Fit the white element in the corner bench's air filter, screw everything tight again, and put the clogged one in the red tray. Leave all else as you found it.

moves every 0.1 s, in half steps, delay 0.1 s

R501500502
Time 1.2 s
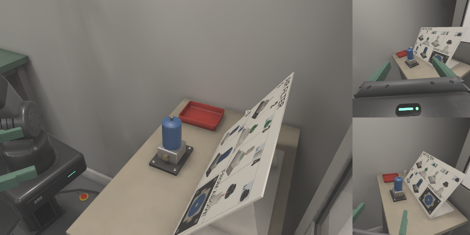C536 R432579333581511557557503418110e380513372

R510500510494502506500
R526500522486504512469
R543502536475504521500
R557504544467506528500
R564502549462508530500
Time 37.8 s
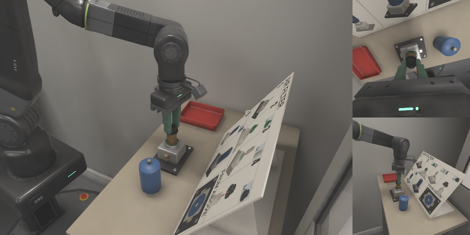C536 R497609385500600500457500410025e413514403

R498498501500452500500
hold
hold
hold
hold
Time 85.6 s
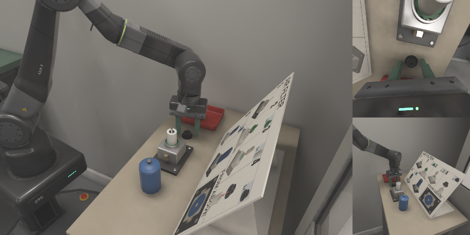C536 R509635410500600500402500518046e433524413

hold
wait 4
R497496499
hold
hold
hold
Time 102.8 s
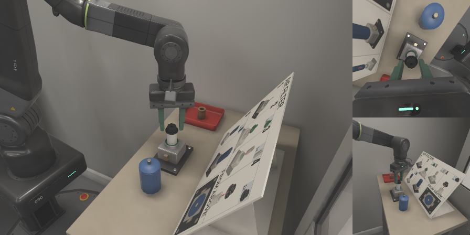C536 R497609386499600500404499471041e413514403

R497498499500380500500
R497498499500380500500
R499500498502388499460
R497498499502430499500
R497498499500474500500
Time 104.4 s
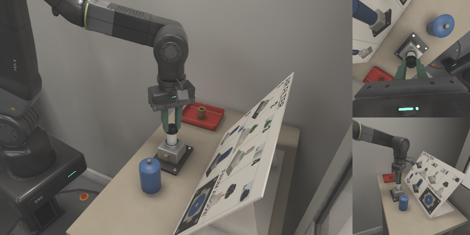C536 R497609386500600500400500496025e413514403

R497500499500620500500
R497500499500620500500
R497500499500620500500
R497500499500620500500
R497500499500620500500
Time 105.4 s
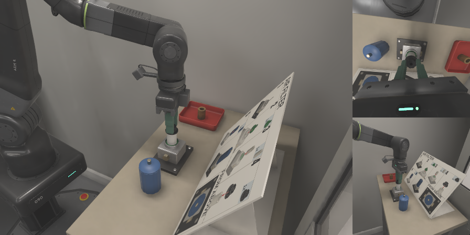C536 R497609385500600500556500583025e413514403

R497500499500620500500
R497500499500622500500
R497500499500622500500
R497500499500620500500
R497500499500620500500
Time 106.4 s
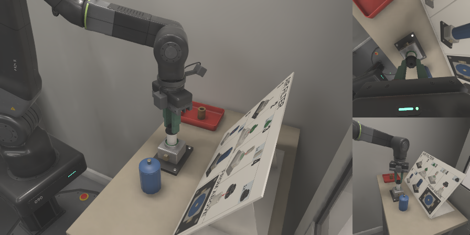C536 R497609385500600500543500410025e413514403

R497500499500526500500
hold
hold
R498500501500500500516
hold
hold
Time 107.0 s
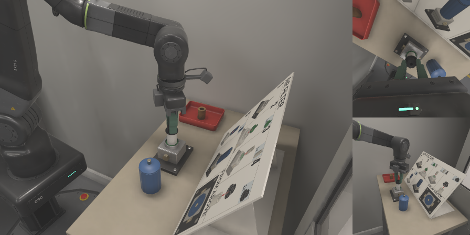C536 R497609386500600500523500403025e413514403

hold
R497498499500492500500
R497498499500452500500
R499498498500406500500
R499498498502384499500
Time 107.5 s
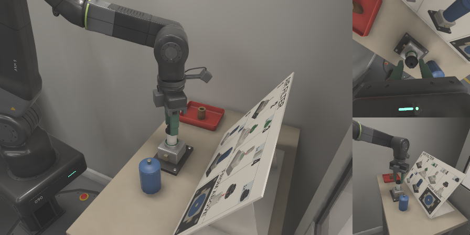C536 R497609386499600500555500416041e413514403

R497498499502380499500
R497498499500380500500
R498498501500380500500
R498500501500380500500
R497500499500380500500
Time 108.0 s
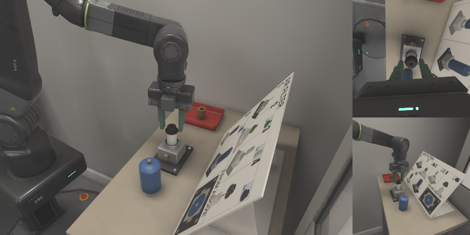C536 R497609386500600500600500500041e413514403

R497498499500380500500
R497498499500380500500
R497498499500380500500
R499500498500380500500
R499500498500380500500
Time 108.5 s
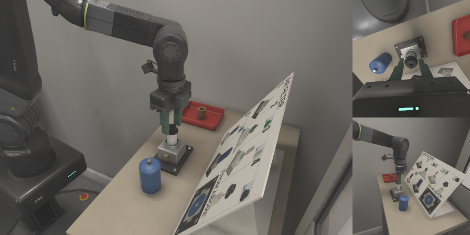C536 R497609386500600500544500590041e413514403

R498500501500380500500
R498498501500380500500
R497498499500380500500
R497498499500380500500
R497498499500380500500
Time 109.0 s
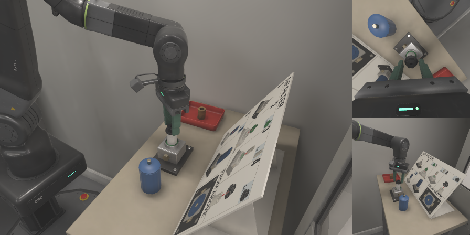C536 R497609385500600500440500580041e413514403

R498498501500380500500
R497500499500380500500
R497500499500380500500
R497498499500380500500
R498498501500380500500
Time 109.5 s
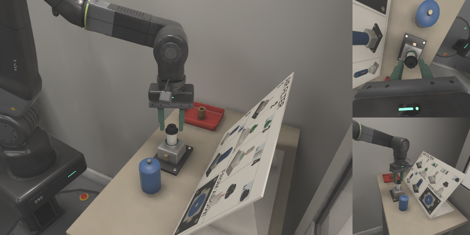C536 R497609386500600500404500471041e413514403

R498498501500380500500
R499498498500380500500
R499498498502388499460
R497500499502428499500
hold
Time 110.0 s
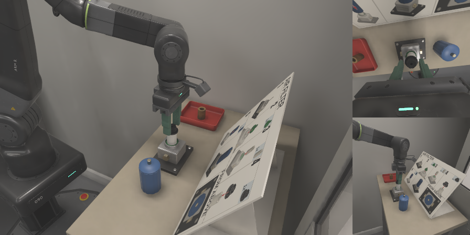C536 R497609386500600500467500406041e413514403

hold
hold
hold
R497498499500508500500
R497498499500548500500
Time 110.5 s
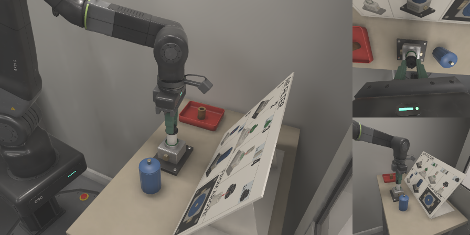C536 R497609386500600500469500405025e413514403

R497498499500594500500
R497498499500616500500
R497498499500620500500
R497498499500620500500
R497498499500620500500
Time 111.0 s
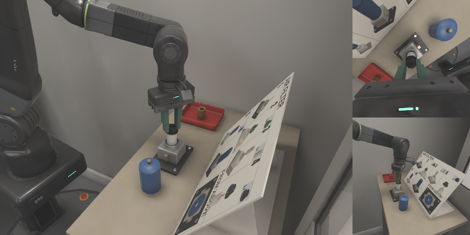C536 R497609386500600500401500485025e413514403

R497498499500620500500
R497498499500620500500
R497498499500620500500
R497498499500620500500
R497498499500620500500
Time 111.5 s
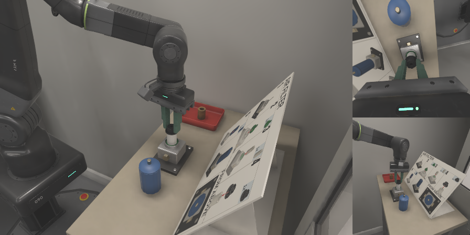C536 R497609386500600500433500575025e413514403

R497498499500620500500
R497498499500620500500
R497498499500620500500
R497498499500620500500
R497498499500620500500
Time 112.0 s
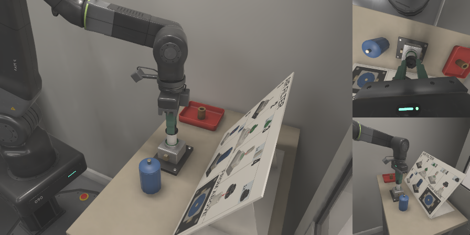C536 R497609385500600500547500588025e413514403

R497498499500620500500
R497498499500620500500
R497498499500620500500
R497498499500620500500
R498498501500620500500
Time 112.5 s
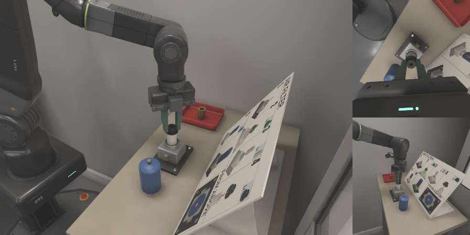C536 R497609385500600500600500509025e413514403

R498498501500622500500
R498498501500622500500
R498498501500620500500
R497498499500620500500
R497498499500612500500
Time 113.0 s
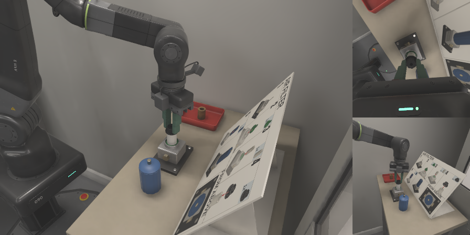C536 R497610385499600500552500415025e414514403

R497498499500570500500
R498498501500526500500
hold
hold
R498498501500500500516
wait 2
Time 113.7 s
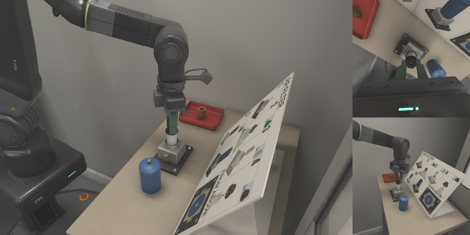C536 R497610386499600500523500403025e414514403

hold
R497498499
hold
R497498499500492500500
R497498499499456498500
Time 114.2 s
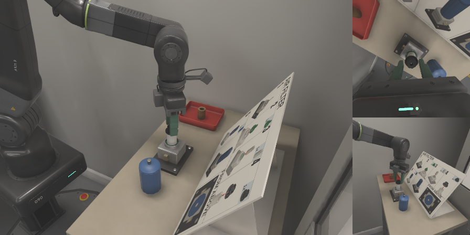C536 R497609386499600500525500403041e414514403

R497498499499418498500
R497500499500398500500
R500500500501394502500
R500500500500394500500
R497498499500394500500
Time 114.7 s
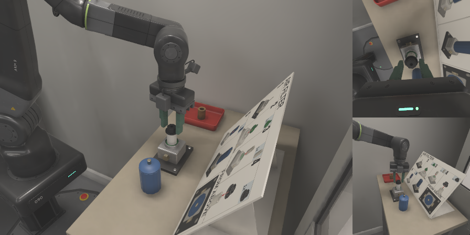C536 R497610386500600500594500466041e413514403

R497498499500394500500
R497498499500394500500
R497498499500394500500
R497498499500394500500
R497500499500394500500
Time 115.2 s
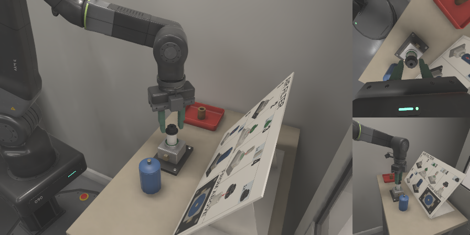C536 R497609386500600500586500551041e413514403

R498500501500392500500
R498498501500392500500
R497498499500394500500
R497498499500394500500
R497500499500402500460
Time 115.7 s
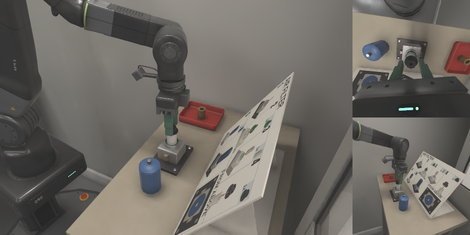C536 R497609386501600500496500600041e413514403

R500500500500438500500
R499500498500476500500
R497498499
hold
hold
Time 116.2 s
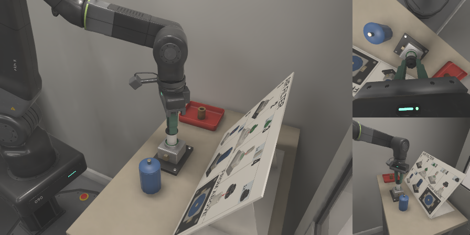C536 R497610386500600500477500597025e413514403

R497498499500508500500
R497498499500550500500
R497498499500594500500
R497498499500616500500
R497498499500620500500
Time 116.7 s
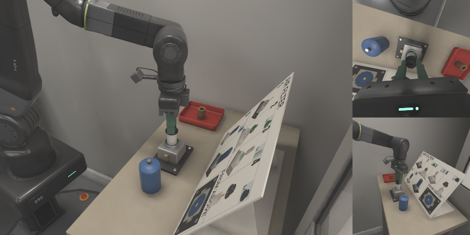C536 R497610386500600500533500594025e413514403

R497498499500620500500
R497498499500620500500
R497498499500620500500
R497498499500620500500
R498498501500620500500
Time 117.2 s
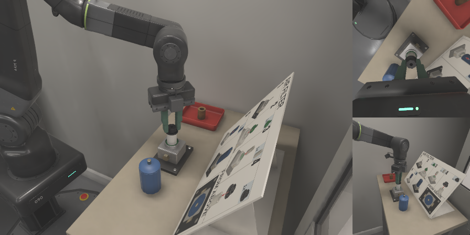C536 R497610385500600500600500501025e413514403

R498498501500616500500
R498498501500596500500
R497498499500576500500
R497498499500566500500
R497498499500560500500
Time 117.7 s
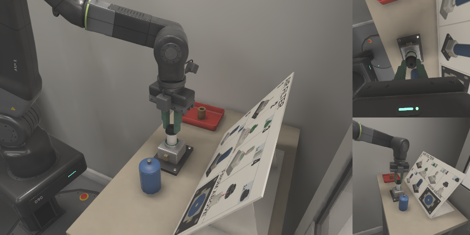C536 R497610385500600500577500436025e413514403

R498498501500538500500
hold
hold
R497498499500502500521
hold
hold
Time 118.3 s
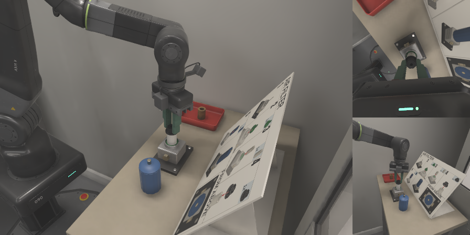C536 R497610386499600500565500424025e414514403

hold
hold
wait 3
R497478499502494499500
R496460497502484499531
R490458487499458498500
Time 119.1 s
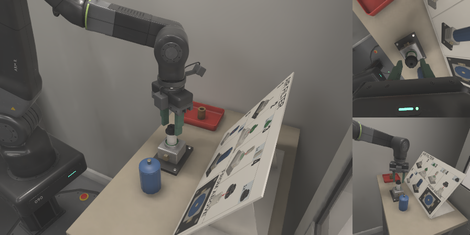C536 R497607385500600500567500426046e412514403

R484470472500430500500
R480480461500412500500
R477488455500406500500
R475494455500404500500
R474500453500404500500
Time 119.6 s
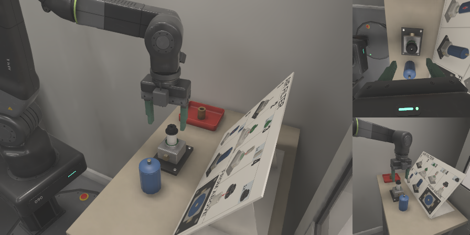C536 R492601377500600500599500486077e407512400

R474504453500404500500
R475506455498404501500
R476510454498404501500
R477516455500406500500
R478520462500412500500
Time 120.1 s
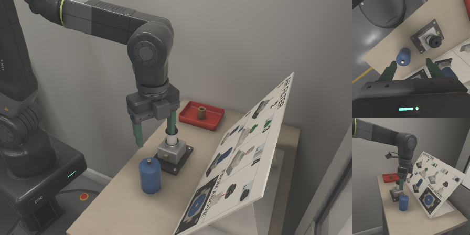C536 R486603364500600500573500568077e406512397

R483522470500422500500
R489522481500442500500
R493520492500460500500
R496510497497480499500
hold
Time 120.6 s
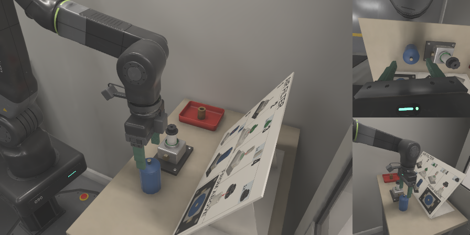C536 R483609359500600500526500597077e407513395

R498498501500500500500
hold
R498504501
R498528501
R498554501
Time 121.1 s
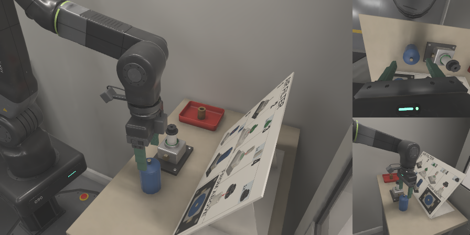C536 R483609359500600500526500597077e408513395

R498572501
R498574501
R498560501
R497540499
R497520499
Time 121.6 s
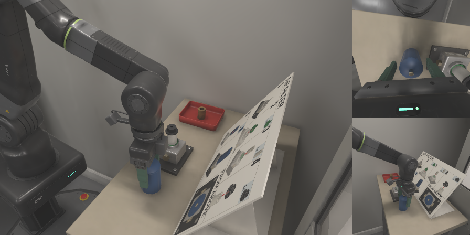C536 R483627359500600500526500597077e415516393

hold
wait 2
R498498501500500500460
R498498501500500500460
R498498501500500500460
hold
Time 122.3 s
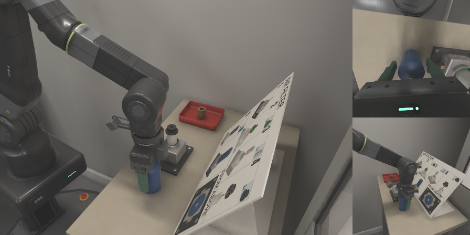C536 R483628359500600500526500597074e416516393

R498498501500500500460
R498498501500500500490
R498498501500500500490
R499498498500500500490
hold
hold
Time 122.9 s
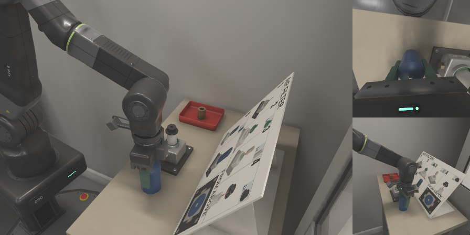C536 R483628359500600500526500597053e416516393

R498498501
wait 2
R498476501499494498500
R499452503499484498500
R500438509500454500500
R503436514501422502500
R508434518500404500500
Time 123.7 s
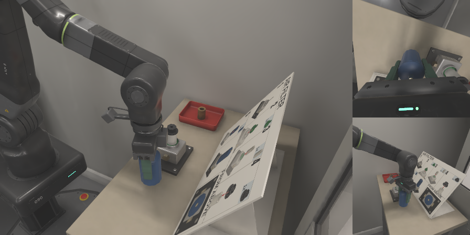C536 R484617360500600500493500600053e410514395

R510434522500400500500
R509434525500398500500
R511436528500398500500
R512436530500398500500
R516440532500398500500
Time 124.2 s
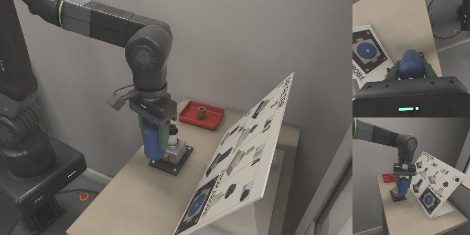C536 R488598368500600500411500545053e405512398

R519444538500398500500
R520450544500398500500
R522466552500398500500
R524484555501398502500
R524506551503404501500
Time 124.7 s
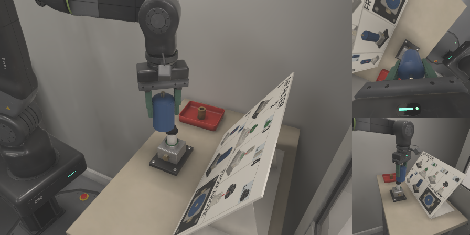C536 R494590381499600500411499454053e406512401

R521524541502416499500
R512530525502438499500
R502526512500460500500
R497514504500480500500
hold
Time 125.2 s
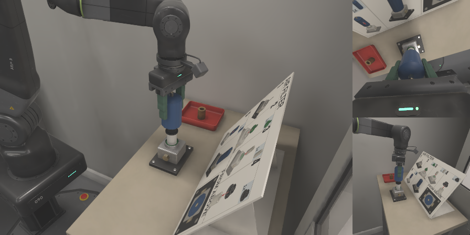C536 R497596386499600500437499422053e409513403

R497498499
hold
R499502498500498500500
R499520498500480500500
R497544499500460500500
R497558499501450497500
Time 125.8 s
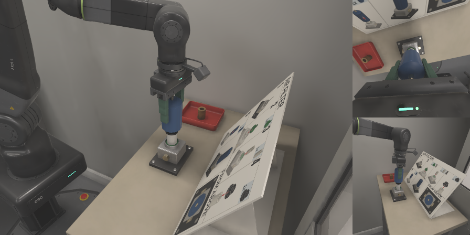C536 R497603386499600500454500411053e411514403

R497558499501450497500
R497542499500464500500
R497528499500482500500
R497516499
R497512499
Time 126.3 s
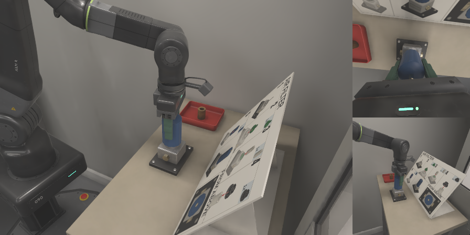C536 R497613385500600500475500403053e414515403

hold
R497500499
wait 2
R497500499500550500500
R497500499500598500500
R497500499500618500500
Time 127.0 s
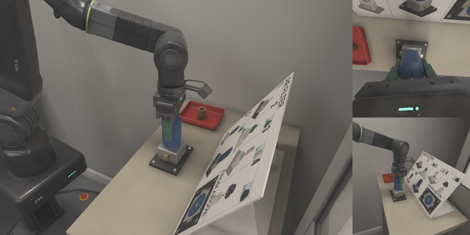C536 R497613385500600500443500418053e415515403

R497500499500620500500
R497500499500622500500
R497500499500622500500
R497500499500620500500
R497500499500620500500
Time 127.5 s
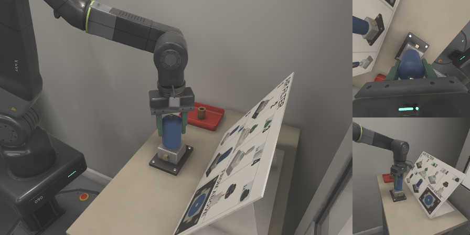C536 R497613385500600500400500504053e415515403

R497500499500622500500
R497500499500622500500
R497500499500620500500
R497500499500620500500
R497500499500620500500
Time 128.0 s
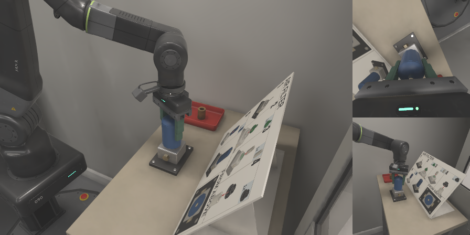C536 R497613385500600500459500591053e415515403

R497500499500622500500
R497500499500622500500
R497500499500620500500
R497500499500620500500
R499500498500622500500
